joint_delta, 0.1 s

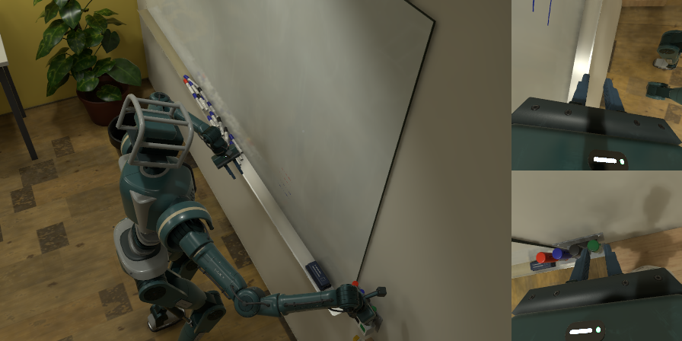R joints 45 69 -7 57 71 -83 -28, 493 -676 1016, 56 1 -83, -1 -100 -1, 27. L joints 70 64 -81 132 -113 58 -25, 400 141 915, 34 -42 -84, -93 0 -37, 27. Torso joints 375. Base. Camera -232 -1250 2519, 32 62 -72, 90 -44 2

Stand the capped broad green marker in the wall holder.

R387549567575557499538500 L500500500500500501500500 B500500500
